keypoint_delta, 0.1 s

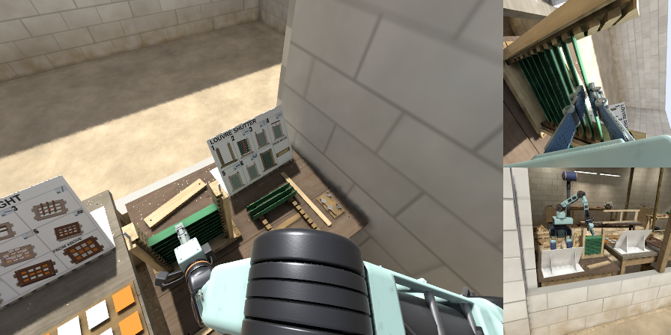R -205 671 262, -47 50 73, -28 -86 42, 12. Base. Camera 948, 1 79 61, 100 -1 0

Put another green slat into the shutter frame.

R520487481504509496499497503 B500500500
